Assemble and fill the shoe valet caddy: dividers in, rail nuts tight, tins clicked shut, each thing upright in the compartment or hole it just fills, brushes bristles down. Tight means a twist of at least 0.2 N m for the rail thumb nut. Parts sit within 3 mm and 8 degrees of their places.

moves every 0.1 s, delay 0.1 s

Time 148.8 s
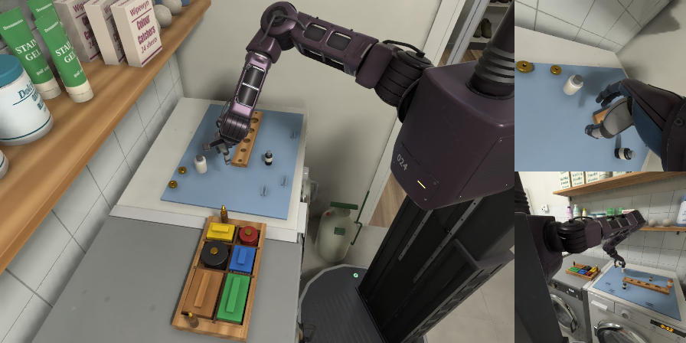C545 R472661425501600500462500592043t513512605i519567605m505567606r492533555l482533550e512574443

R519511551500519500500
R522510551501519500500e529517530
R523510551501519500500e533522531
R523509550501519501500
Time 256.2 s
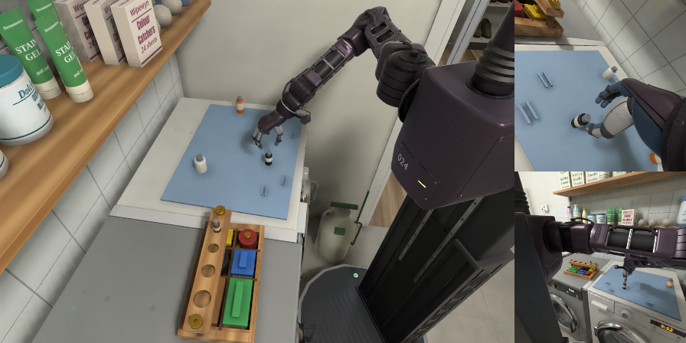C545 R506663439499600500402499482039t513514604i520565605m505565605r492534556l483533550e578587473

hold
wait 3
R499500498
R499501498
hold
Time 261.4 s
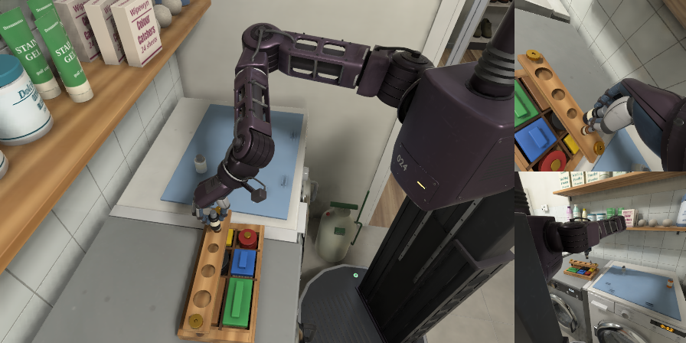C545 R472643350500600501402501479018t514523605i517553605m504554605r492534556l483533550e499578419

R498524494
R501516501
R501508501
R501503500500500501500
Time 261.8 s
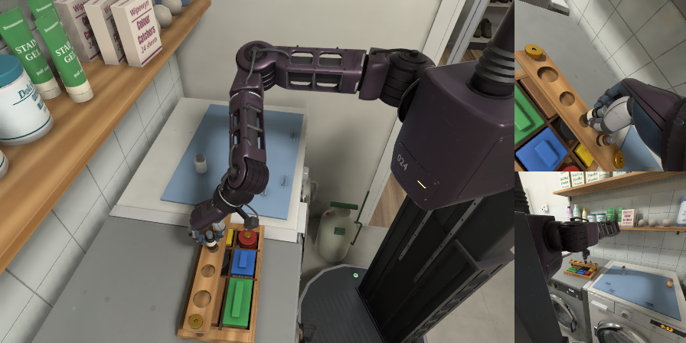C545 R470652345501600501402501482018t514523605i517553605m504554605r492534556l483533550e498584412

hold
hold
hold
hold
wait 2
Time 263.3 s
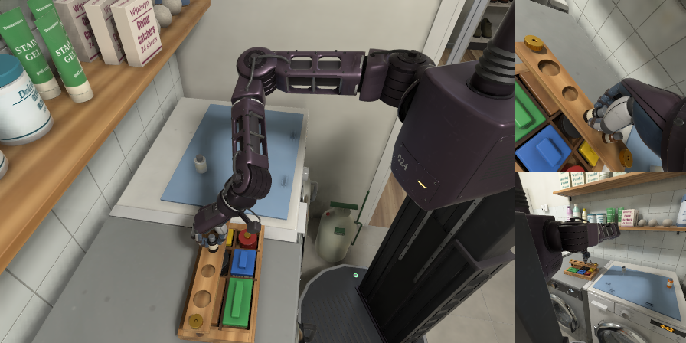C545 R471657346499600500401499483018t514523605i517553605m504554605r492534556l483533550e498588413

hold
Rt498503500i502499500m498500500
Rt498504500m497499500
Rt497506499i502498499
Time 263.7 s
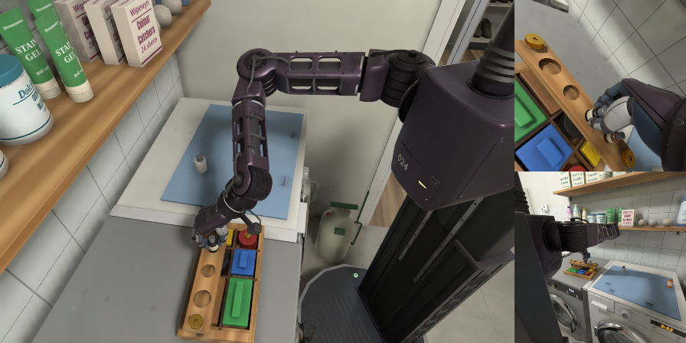C545 R471658346499600500401499483019t514523605i518554606m503554605r492534556l483533550e498589413

Rt498508498i501497498m498497499
Rt498509498i499496498m500497499
Rt499510497i498494498m502496498
Rt499501500i499499501m501499500
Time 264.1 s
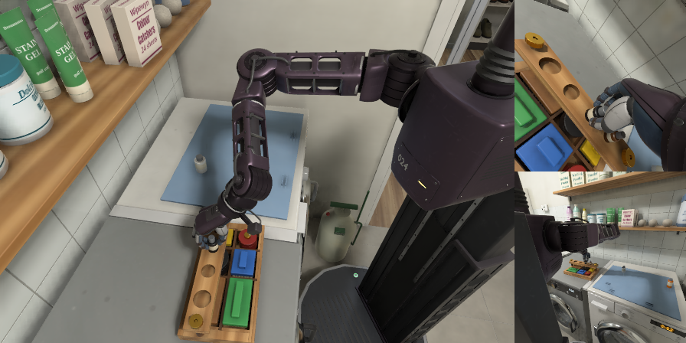C545 R471658346499600500401499483018t512525605i519555605m501554606r492534556l483533550e498589413

R500500499i500499500m500499500
R500499499t500499500i501501500m499501500
R500498499t500497500i501503500m499503500
R500495499t500495500i501505500m498505500
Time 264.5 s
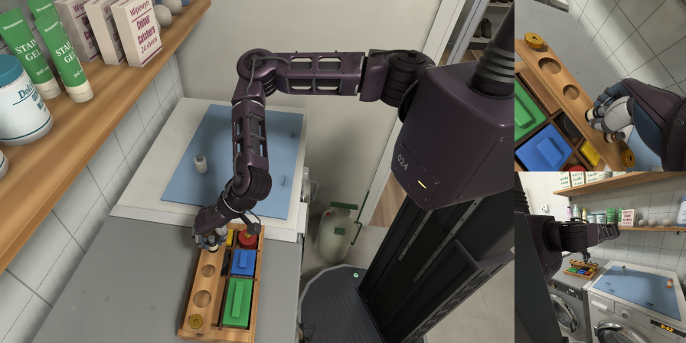C545 R471658346499600500401499483020t512523605i519555605m501554606r492534556l483533550e498589413

R500483500t501484500i500515500m500515500
R499472506t501486500i500512500m502514500e501480510
R495474525t501491499m504510499
R491483544m504503499
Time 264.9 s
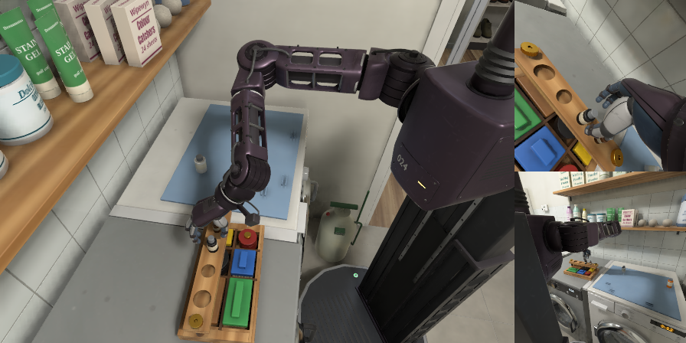C545 R470651348499600500402499483048t513509605i520569606m501569606r492534556l483533550e498585415

R489494554i500501500
R489502556e522499547
R488507555e524500544
R487510554e524502538
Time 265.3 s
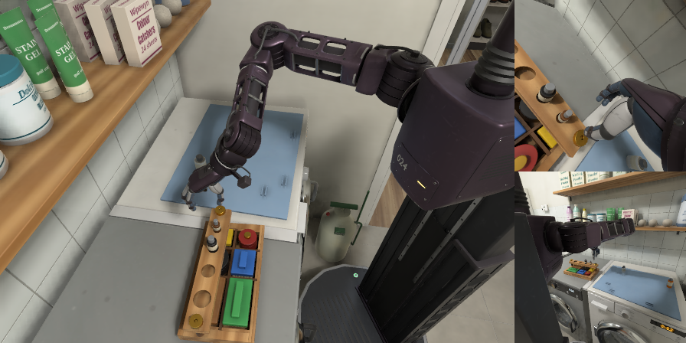C545 R465649371499600500402499483050t513508604i520570606m505570605r492534556l483533550e505582433

R487510554e525502534
R487509554
R487506553
R487506553
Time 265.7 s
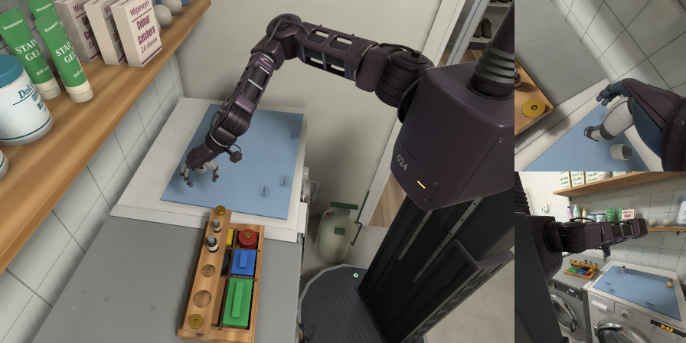C545 R460653390499600500402499483050t513508604i520570606m505570605r492534556l483533550e515583448

R487507553500499500500
R488509554
R488510553
R489510552
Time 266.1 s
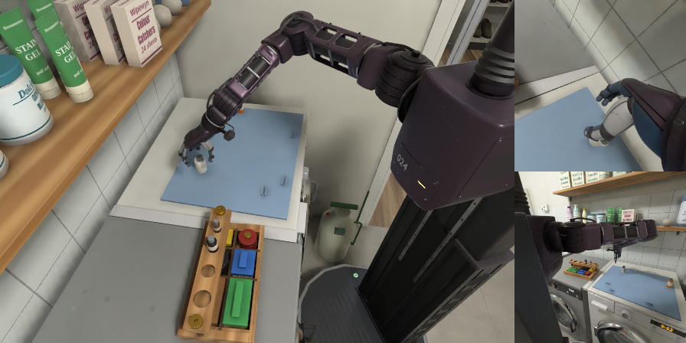C545 R454657416500600500402500482050t513508604i520570606m505570605r492534556l483533550e524584456

R493510539
R496510526
R499509512
R500507503
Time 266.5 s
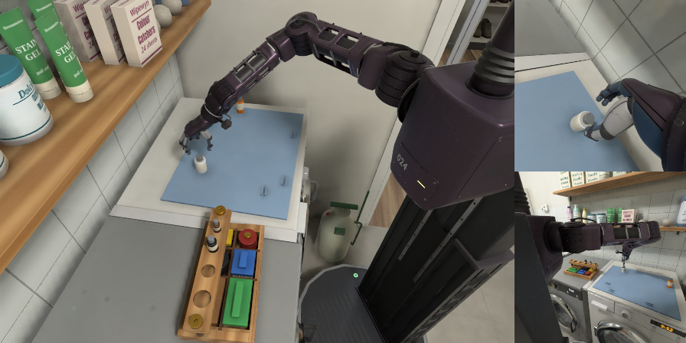C545 R451661431500600500402499482050t513508604i520570606m505570605r492534556l483533550e528585459

hold
hold
hold
R501512498
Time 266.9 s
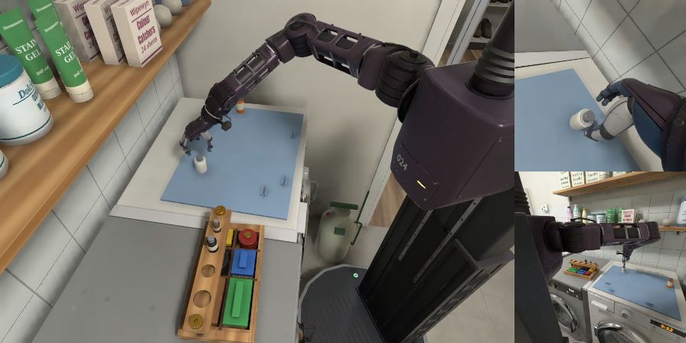C545 R451662431499600500402499482050t513508604i520570606m505570605r492534556l483533550e528586459

R500523498501501500500
R499526498
R499522498
R500513498500500500500
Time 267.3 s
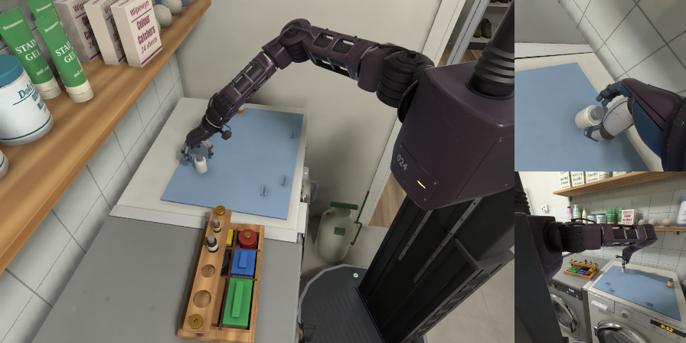C545 R451671431500600501402500483050t513508604i520570606m505570605r492534556l483533550e525589456

R500506499
R501502500
hold
R501499499
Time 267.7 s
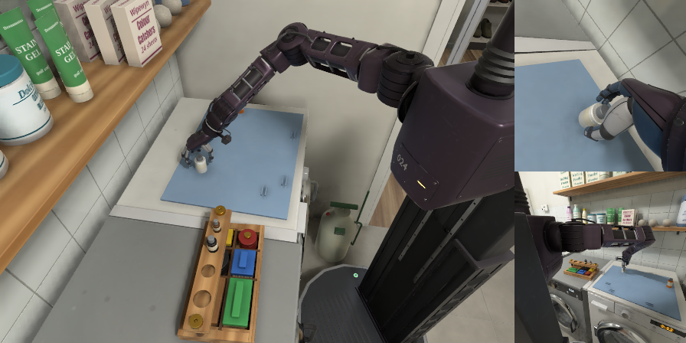C545 R451674431500600501402500483050t513508604i520570606m505570605r492534556l483533550e523591455

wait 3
Rt501510500i498490499m499490500
hold
Ri499492500
hold
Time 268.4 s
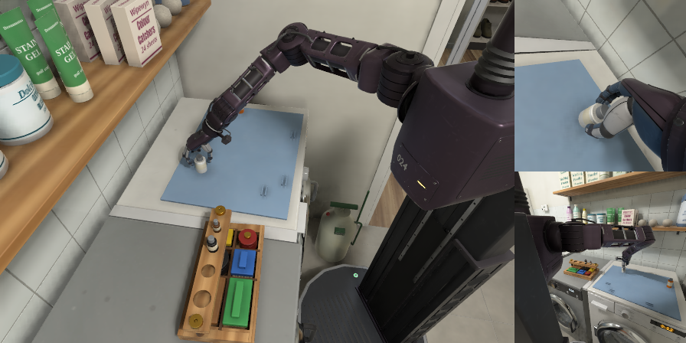C545 R451674431500600501402500483036t514515604i518563605m504563605r492534556l483533550e523591455

Rt500504500i500498500m499497500
Rt500506500i499497500m499496500
Rt501507500i499496500m499495500
Rt501508500i499495500m500494500
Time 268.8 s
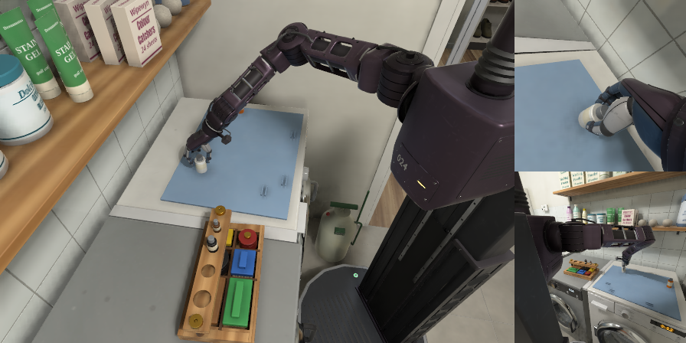C545 R451674431500600501402500483031t514517605i518561606m503561606r492534556l483533550e523591455

Rt500509498i499495499m501494499
Rt500511498i500495499m502494498
hold
hold
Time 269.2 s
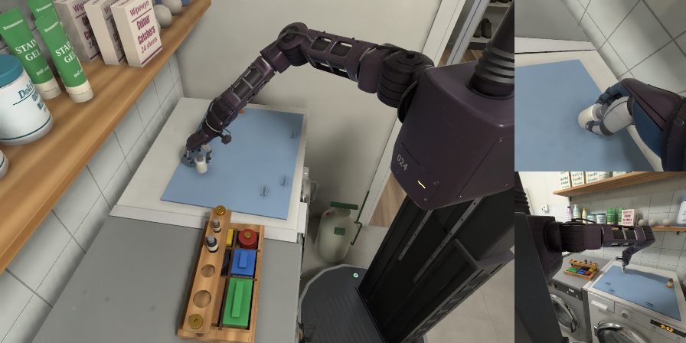C545 R451674431500600501402500483030t514517605i517560606m504560606r492534556l483533550e523591455

R499491489
R498483476
R498481460
R499485449
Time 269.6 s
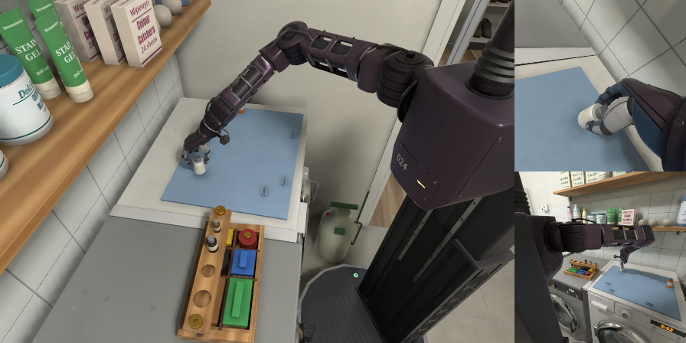C545 R450671427500600501402500483030t514517605i518560606m504560606r492534556l483533550e523590455

R500487444e481497482
R500488445
R501487446
R502487447
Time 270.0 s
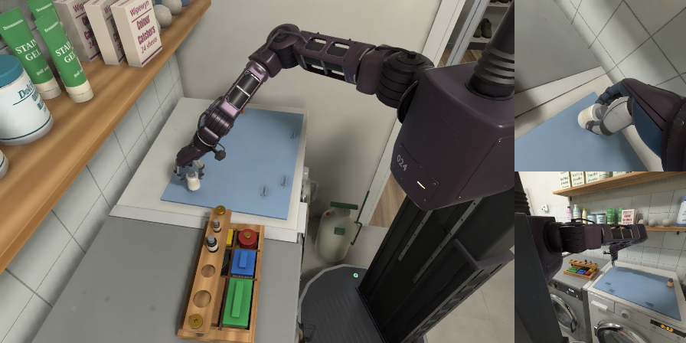C545 R449665402500600501401500483030t514517605i518560606m504560606r492534556l483533550e516589448

R503486447
R503487448
R505488446e481497469
R507488444e481497465
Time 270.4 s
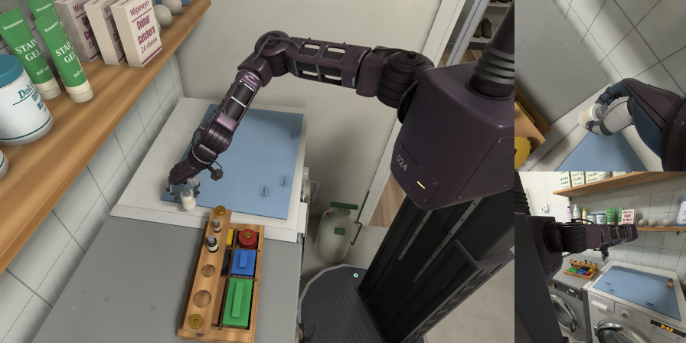C545 R450660384500600501402500483030t514517605i518560606m504560606r492534556l483533550e508589438

R508488444e482496463
R510490445e485498464
R512489447e487497463
R515489449
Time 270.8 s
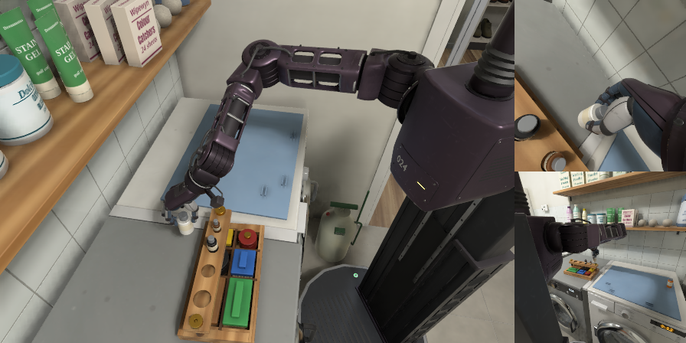C545 R453655358500600501402500483030t514517605i518560606m504560606r492534556l483533550e501588423

R518489449
R520489448500499501500
R521488449e495496458
R522488449e497493455
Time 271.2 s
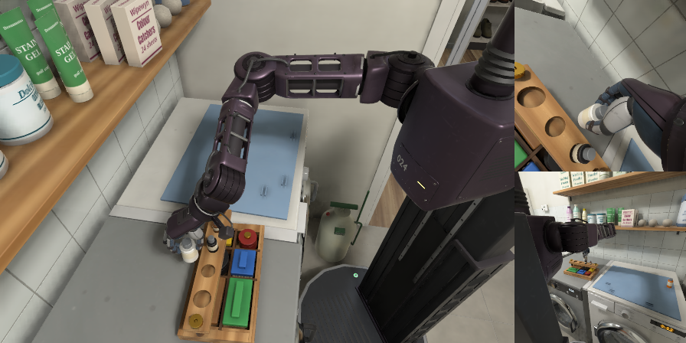C545 R460651337499600501402499482030t514517605i518560606m504560606r492534556l483533550e497587407

R520489452e499487454
R518493456
R512502470
R508512484
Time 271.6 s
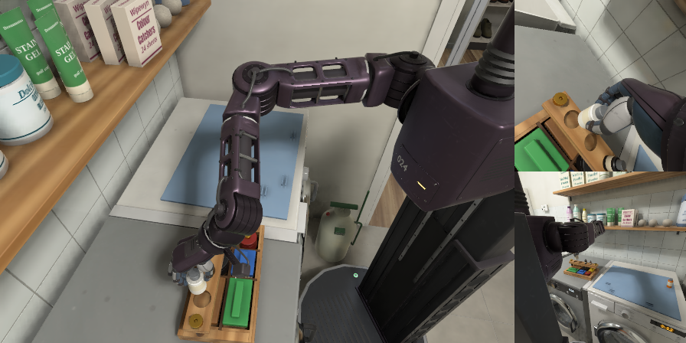C545 R466647320499600501402499482030t514517605i518560606m504560606r492534556l483533550e496584388

R503511495e501494489
R502507499e501490492
hold
hold
